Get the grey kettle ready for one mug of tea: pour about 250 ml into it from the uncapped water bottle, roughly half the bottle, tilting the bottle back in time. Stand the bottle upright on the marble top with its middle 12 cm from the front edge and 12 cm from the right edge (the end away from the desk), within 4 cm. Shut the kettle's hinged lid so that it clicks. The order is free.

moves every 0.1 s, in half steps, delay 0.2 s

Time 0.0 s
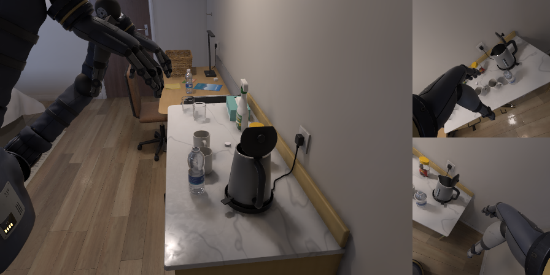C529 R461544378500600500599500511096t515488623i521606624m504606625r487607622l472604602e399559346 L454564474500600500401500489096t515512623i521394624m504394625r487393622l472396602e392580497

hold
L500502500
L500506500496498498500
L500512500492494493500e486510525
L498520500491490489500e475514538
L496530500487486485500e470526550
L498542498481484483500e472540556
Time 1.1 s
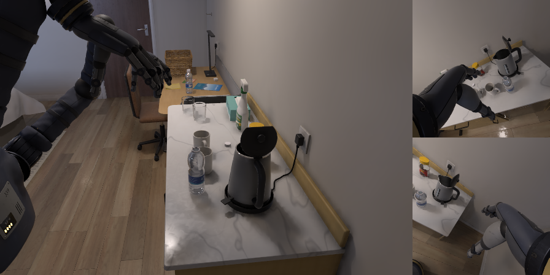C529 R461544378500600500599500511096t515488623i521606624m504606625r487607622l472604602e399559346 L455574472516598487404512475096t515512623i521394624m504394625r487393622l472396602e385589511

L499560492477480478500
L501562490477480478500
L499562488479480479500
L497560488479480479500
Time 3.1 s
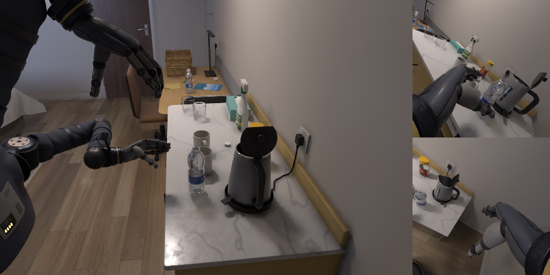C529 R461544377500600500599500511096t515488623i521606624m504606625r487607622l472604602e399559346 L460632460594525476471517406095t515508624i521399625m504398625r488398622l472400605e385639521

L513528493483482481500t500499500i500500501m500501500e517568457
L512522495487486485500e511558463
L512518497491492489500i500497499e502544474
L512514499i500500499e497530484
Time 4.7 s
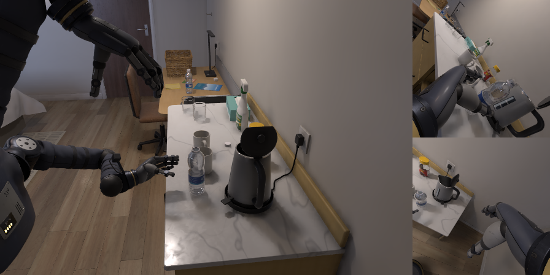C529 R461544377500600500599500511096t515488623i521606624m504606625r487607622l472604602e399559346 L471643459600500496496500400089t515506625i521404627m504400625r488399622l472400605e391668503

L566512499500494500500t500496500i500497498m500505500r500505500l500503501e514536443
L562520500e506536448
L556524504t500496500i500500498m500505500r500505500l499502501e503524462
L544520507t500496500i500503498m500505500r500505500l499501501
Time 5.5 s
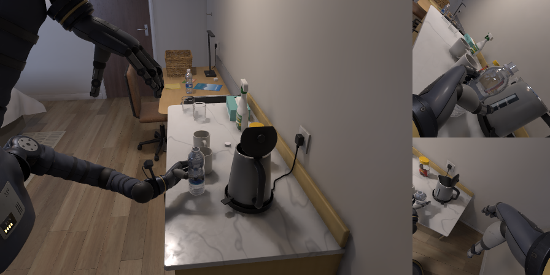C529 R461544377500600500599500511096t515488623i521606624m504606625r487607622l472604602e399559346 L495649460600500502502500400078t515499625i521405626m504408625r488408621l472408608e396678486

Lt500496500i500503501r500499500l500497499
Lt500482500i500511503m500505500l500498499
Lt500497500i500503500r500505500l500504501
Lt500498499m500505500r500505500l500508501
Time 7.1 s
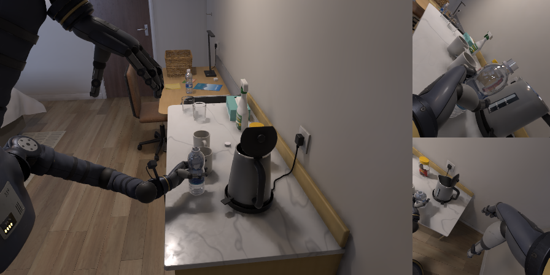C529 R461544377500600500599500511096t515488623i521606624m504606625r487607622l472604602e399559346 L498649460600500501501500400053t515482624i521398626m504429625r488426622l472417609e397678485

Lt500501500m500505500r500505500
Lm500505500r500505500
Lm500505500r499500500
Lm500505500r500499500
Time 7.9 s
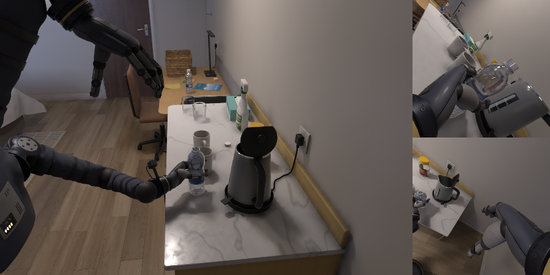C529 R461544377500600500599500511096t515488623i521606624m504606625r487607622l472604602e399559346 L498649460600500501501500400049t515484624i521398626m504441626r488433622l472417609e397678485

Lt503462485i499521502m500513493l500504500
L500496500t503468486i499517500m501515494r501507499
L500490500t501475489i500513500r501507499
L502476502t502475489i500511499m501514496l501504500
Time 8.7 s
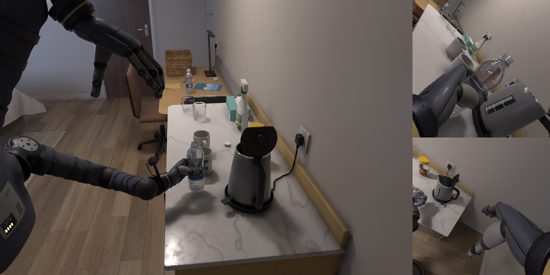C529 R462544377500600500599500511096t515488623i521606624m504606625r487607622l472604602e399559346 L499645461600500501501500400017t518464620i520422627m503442625r488431621l472422609e398676485

L543444541500512502500i501511497r500503500l500503500
L551446546500516502500e510458531
L555450550500520500500t502465483m503523490r500502500e508456533
L559452550500522500500r500503500l500503500e506456530
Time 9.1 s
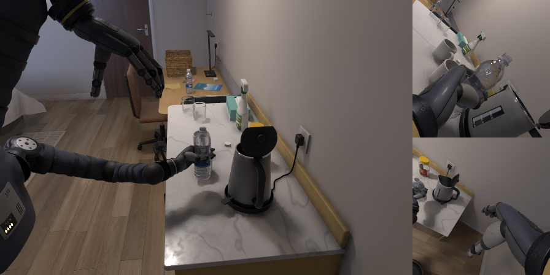C529 R462544377500600500599500511096t515488623i521606624m504606625r487607622l472604602e399559347 L506634467600500496496500400012t519463620i520430624m502442628r488434620l473425609e402670488

L561452550500522500500e508454527
L561456548502524502500e511452521
L559460544502524502500r500503500l500503500e511454515
L551464540500520500500e511454511
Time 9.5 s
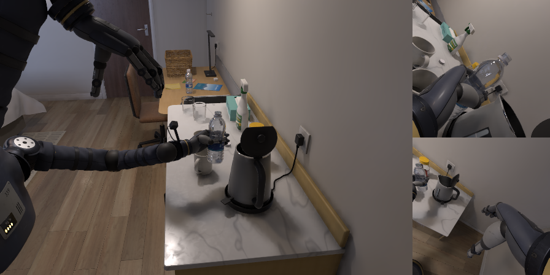C529 R462544378500600500599500511096t515488623i521606624m504606625r487607622l472604602e399559346 L518625476598500482482500402012t519463621i520430624m502442628r488437620l472427609e404660494

L546468531500518500500e514454505
L537472519500516502500t501465482m503523490r500503499l500503500e514458499
L528474508500512502500e514464495
L518480501502506500500e508476495
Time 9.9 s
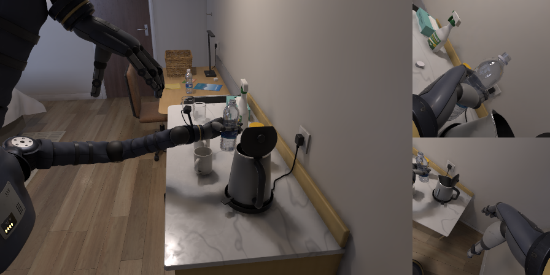C529 R462544378500600500599500511096t515488623i521606624m504606625r487607622l472604602e399559346 L530618484594500467467500406012t520463621i520430624m502443628r488439620l472429609e407650496

L508486497502502500500
hold
Lt501464482i500506499l501503500
hold
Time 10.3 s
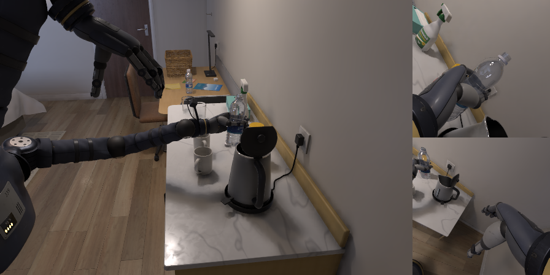C529 R462544377500600500599500511096t515488623i521606624m504606625r487607622l472604602e399559346 L536614486591500460460500409012t520463621i520430624m503443628r488440620l472430609e409645495

hold
hold
hold
hold
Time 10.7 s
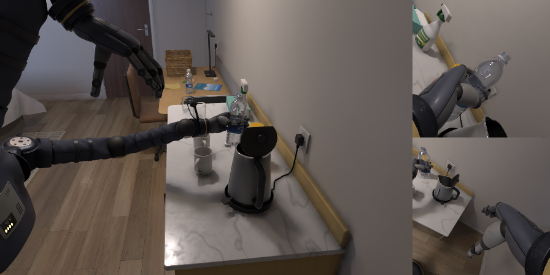C529 R462544378500600500599500511096t515488623i521606624m504606625r487607622l472604602e399559346 L536613486591500460460500409011t521463621i520430624m503443628r488440620l472430609e409645495

hold
hold
L498494498
L496494498
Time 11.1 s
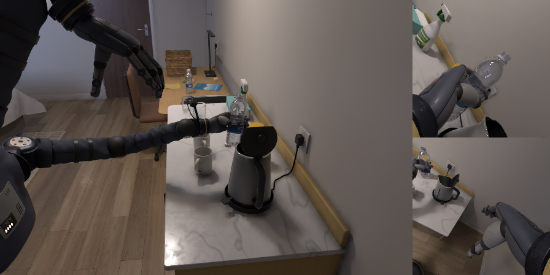C529 R462544378500600500599500511096t515488623i521606624m504606625r487607622l472604602e399559346 L536613486591500460460500409011t521463621i520430624m503443628r488440620l472431609e409645495

hold
hold
hold
hold
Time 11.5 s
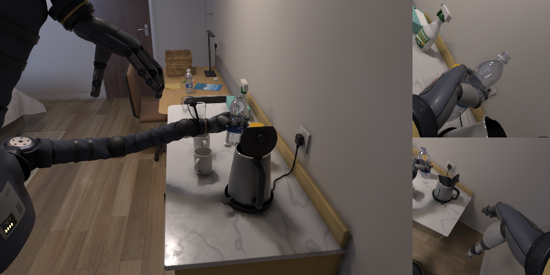C529 R462544378500600500599500511096t515488623i521606624m504606625r487607622l472604602e399559346 L536613485591500460460500409011t521463621i520430624m503443628r488440620l472431609e409645495

hold
hold
hold
hold
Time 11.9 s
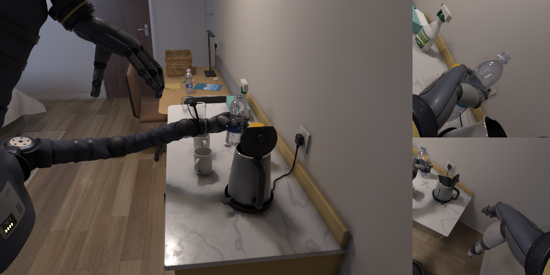C529 R462544378500600500599500511096t515488623i521606624m504606625r487607622l472604602e399559346 L536613485591500460460500409011t521463621i520430624m503443628r488440620l472431609e409645495

hold
hold
hold
hold
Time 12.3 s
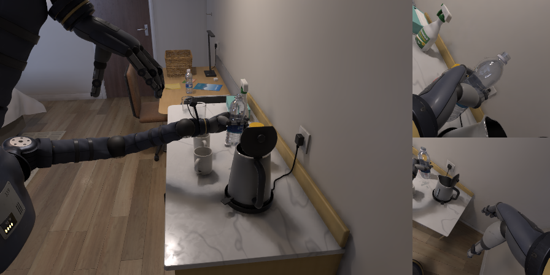C529 R462544378500600500599500511096t515488623i521606624m504606625r487607622l472604602e399559346 L536613485591500460460500409011t521463621i520430624m503443628r488440620l472431609e409645495

hold
hold
hold
hold
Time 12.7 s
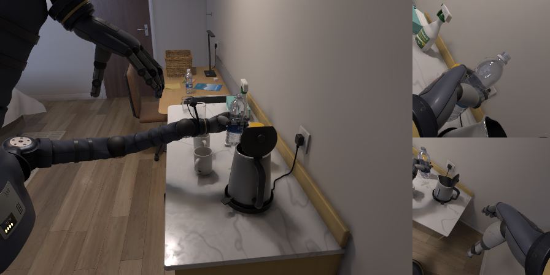C529 R462544378500600500599500511096t515488623i521606624m504606625r487607622l472604602e399559346 L536613485592500460460500408011t521463621i520430624m503443628r488440620l472431609e409645495

hold
hold
hold
hold
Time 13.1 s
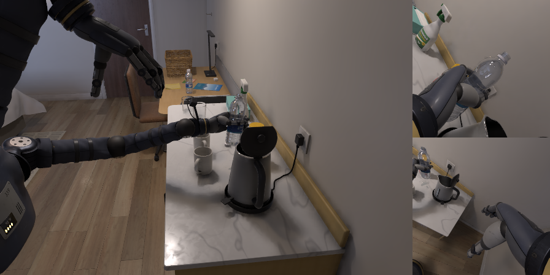C529 R462544378500600500599500511096t515488623i521606624m504606625r487607622l472604602e399559346 L536613485591500460460500409011t521463621i520430624m503443628r488441620l472431609e409645495

hold
hold
hold
hold
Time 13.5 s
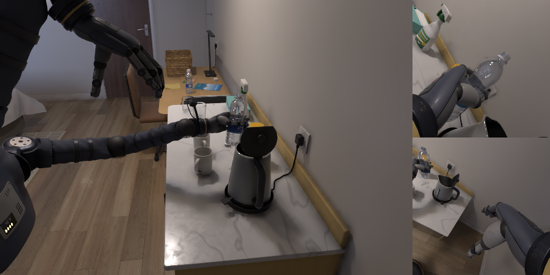C529 R462544378500600500599500511096t515488623i521606624m504606625r487607622l472604602e399559346 L536613485591500460460500409011t521463621i520430624m503443628r488441620l472431609e409645495

hold
hold
hold
hold
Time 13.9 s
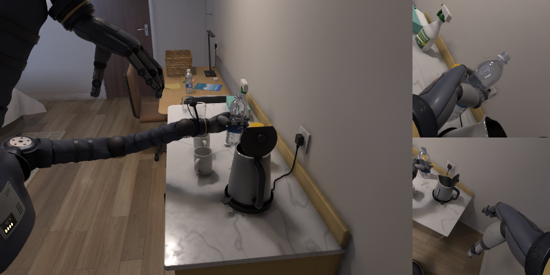C529 R462544378500600500599500511096t515488623i521606624m504606625r487607622l472604602e399559346 L536613485591500460460500409011t521463621i520430624m503443628r488441620l472431609e409645495

hold
hold
hold
hold
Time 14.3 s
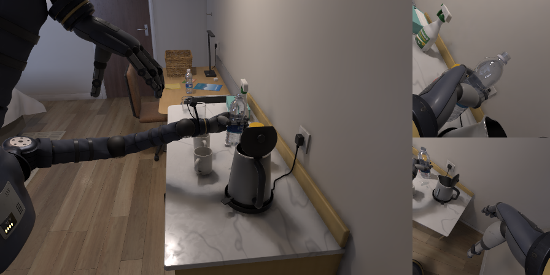C529 R462544378500600500599500511096t515488623i521606624m504606625r487607622l472604602e399559346 L536613485591500460460500409011t521463621i520430624m503443628r488441620l472431609e409645495

hold
hold
hold
hold
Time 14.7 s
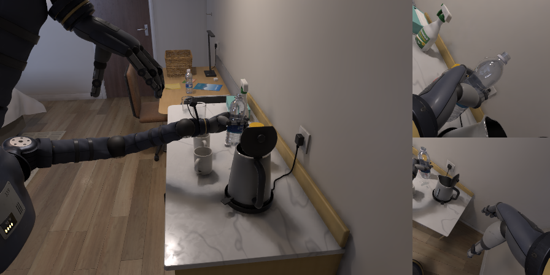C529 R462544378500600500599500511096t515488623i521606624m504606625r487607622l472604602e399559346 L536613485591500460460500409011t521463621i520430624m503443628r488441620l472431609e409645495

hold
hold
hold
hold
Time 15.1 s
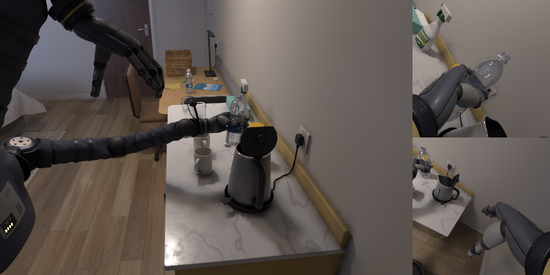C529 R462544378500600500599500511096t515488623i521606624m504606625r487607622l472604602e399559346 L536613485591500460460500409011t521463621i520430624m503443628r488441620l472431609e409645495

hold
hold
hold
hold
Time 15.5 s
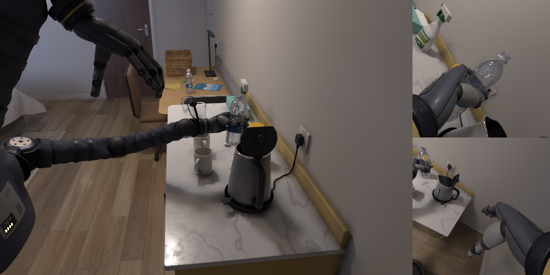C529 R462544378500600500599500511096t515488623i521606624m504606625r487607622l472604602e399559346 L536613485591500460460500409011t521463621i520430624m503443628r488441620l472431609e409645495

hold
hold
hold
hold
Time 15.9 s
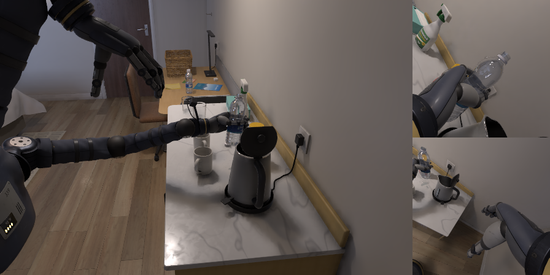C529 R462544378500600500599500511096t515488623i521606624m504606625r487607622l472604602e399559346 L536613485591500460460500409011t521463621i520430624m503443628r488441620l472431609e409645495

hold
hold
hold
hold
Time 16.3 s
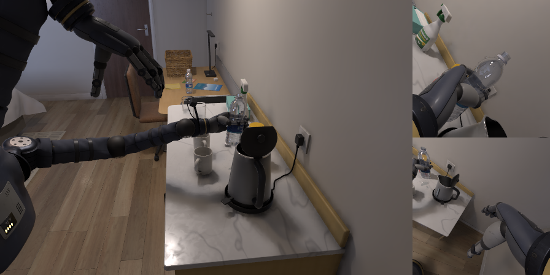C529 R462544378500600500599500511096t515488623i521606624m504606625r487607622l472604602e399559346 L536613485591500460460500409011t521463621i520430624m503443628r488441620l472431609e409645495

hold
hold
hold
hold
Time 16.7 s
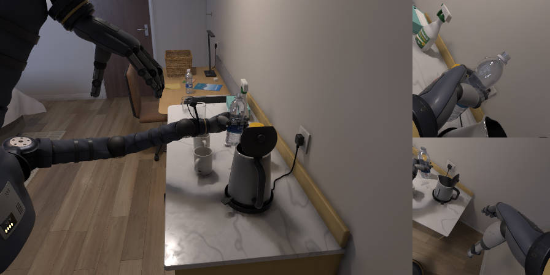C529 R462544378500600500599500511096t515488623i521606624m504606625r487607622l472604602e399559346 L536613485591500460460500409011t521463621i520430624m503443628r488441620l472431609e409645495

hold
hold
hold
hold
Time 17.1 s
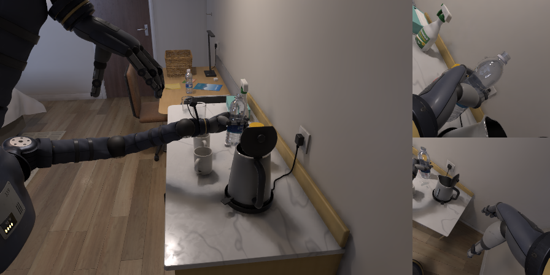C529 R462544378500600500599500511096t515488623i521606624m504606625r487607622l472604602e399559346 L536613485591500460460500409011t521463621i520430624m503443628r488441620l472431609e409645495

hold
hold
hold
hold
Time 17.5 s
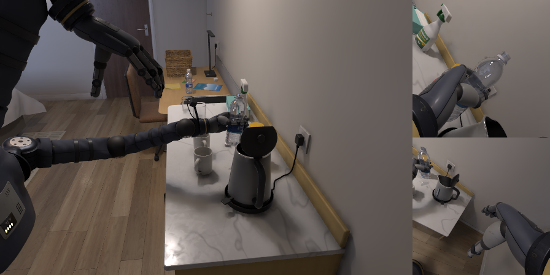C529 R462544378500600500599500511096t515488623i521606624m504606625r487607622l472604602e399559346 L536613485591500460460500409011t521463621i520430624m503443628r488441620l472431609e409645495

hold
hold
hold
hold
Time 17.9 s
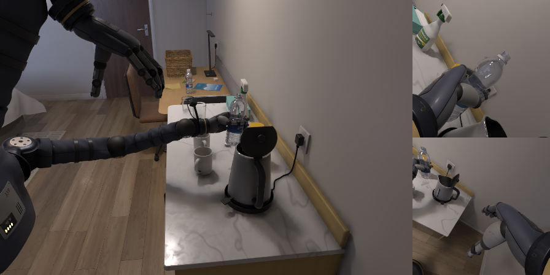C529 R462544378500600500599500511096t515488623i521606624m504606625r487607622l472604602e399559346 L536613485591500460460500409011t521463621i520430624m503443628r488441620l472431609e409645495

hold
hold
hold
hold
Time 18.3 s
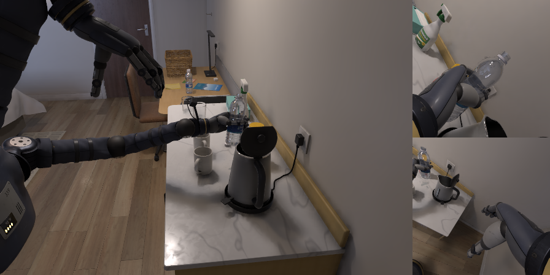C529 R462544378500600500599500511096t515488623i521606624m504606625r487607622l472604602e399559346 L536613485591500460460500409011t521463621i520430624m503443628r488441620l472431609e409645495

hold
hold
hold
hold
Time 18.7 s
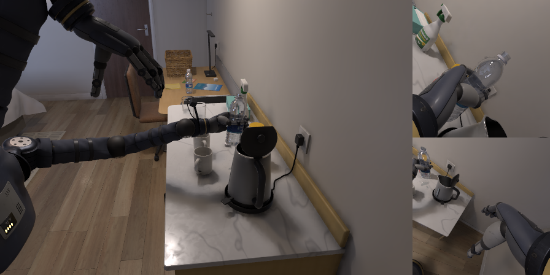C529 R462544378500600500599500511096t515488623i521606624m504606625r487607622l472604602e399559346 L536613485591500460460500409011t521463621i520430624m503443628r488441620l472431609e409645495

hold
hold
hold
hold
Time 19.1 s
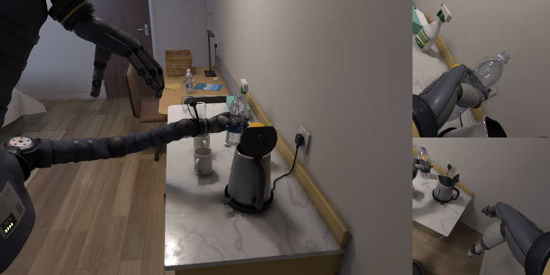C529 R462544378500600500599500511096t515488623i521606624m504606625r487607622l472604602e399559346 L536613485591500460460500409011t521463621i520430624m503443628r488441620l472431609e409645495

hold
hold
hold
hold
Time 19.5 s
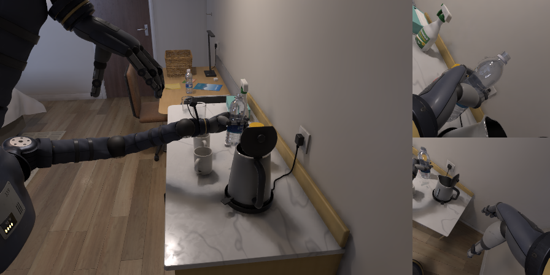C529 R462544378500600500599500511096t515488623i521606624m504606625r487607622l472604602e399559346 L536613485591500460460500409011t521463621i520430624m503443628r488441620l472431609e409645495

hold
hold
hold
hold
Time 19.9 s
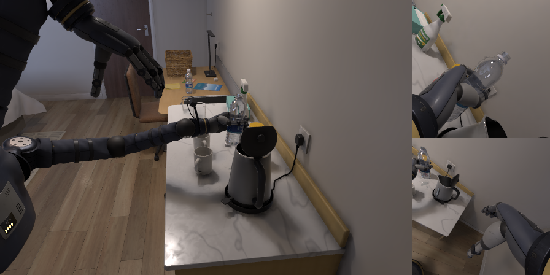C529 R462544378500600500599500511096t515488623i521606624m504606625r487607622l472604602e399559346 L536613485591500460460500409011t521463621i520430624m503443628r488441620l472431609e409645495

hold
hold
hold
hold
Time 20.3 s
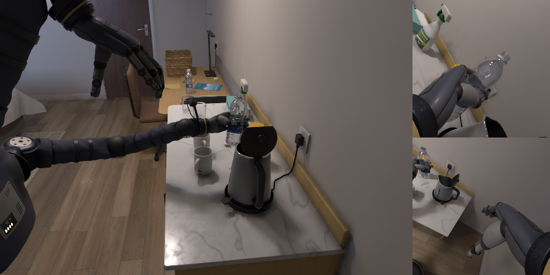C529 R462544378500600500599500511096t515488623i521606624m504606625r487607622l472604602e399559346 L536613485591500460460500409011t521463621i520430624m503443628r488441620l472431609e409645495

hold
hold
hold
hold
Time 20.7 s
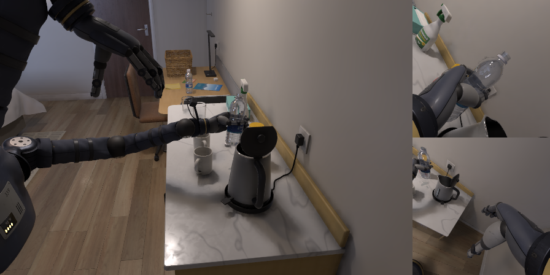C529 R462544378500600500599500511096t515488623i521606624m504606625r487607622l472604602e399559346 L536613485591500460460500409011t521463621i520430624m503444628r488441620l472431609e409645495

hold
hold
hold
hold
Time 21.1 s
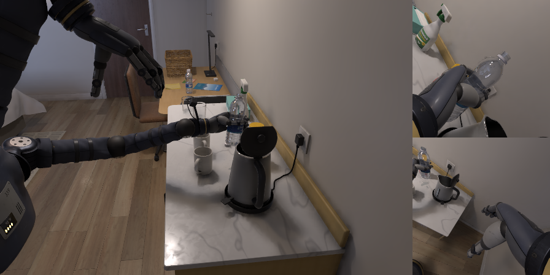C529 R462544378500600500599500511096t515488623i521606624m504606625r487607622l472604602e399559346 L536613485591500460460500409011t521463621i520430624m503443628r488441620l472431609e409645495

hold
hold
hold
hold
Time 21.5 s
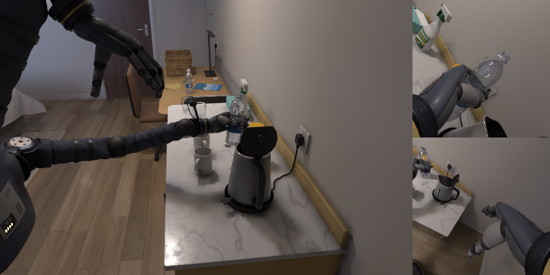C529 R462544378500600500599500511096t515488623i521606624m504606625r487607622l472604602e399559346 L536613485591500460460500409011t521463621i520430624m503443628r488441620l472431609e409645495

hold
hold
hold
hold
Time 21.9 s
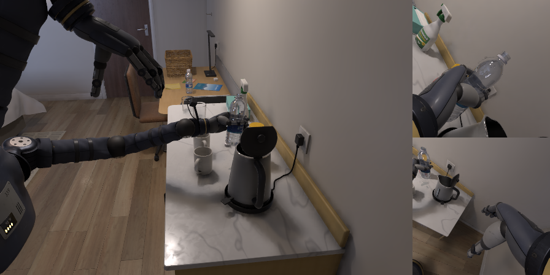C529 R462544378500600500599500511096t515488623i521606624m504606625r487607622l472604602e399559346 L536613485591500460460500409011t521463621i520430624m503443628r488441620l472431609e409645495

hold
hold
hold
hold
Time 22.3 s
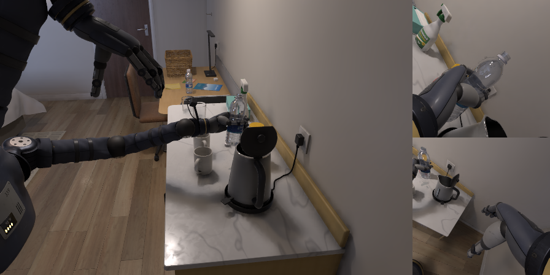C529 R462544378500600500599500511096t515488623i521606624m504606625r487607622l472604602e399559346 L536613485591500460460500409011t521463621i520430624m503443628r488441620l472431609e409645495

hold
hold
hold
hold
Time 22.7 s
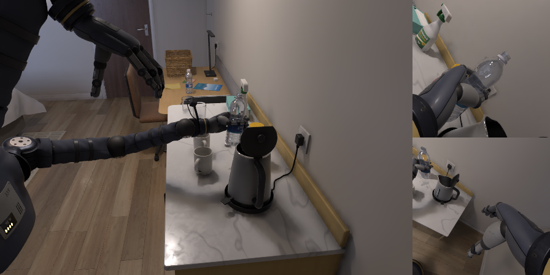C529 R462544378500600500599500511096t515488623i521606624m504606625r487607622l472604602e399559346 L536613485591500460460500409011t521463621i520430624m503443628r488441620l472431609e409645495

hold
hold
hold
hold
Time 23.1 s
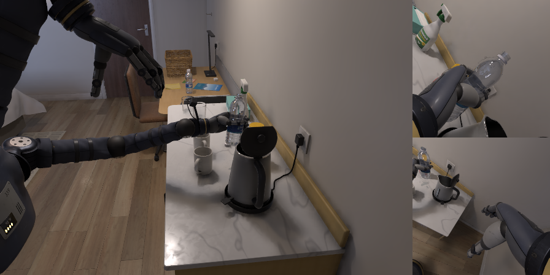C529 R462544378500600500599500511096t515488623i521606624m504606625r487607622l472604602e399559346 L536613485591500460460500409011t521463621i520430624m503443628r488441620l472431609e409645495

hold
hold
hold
hold
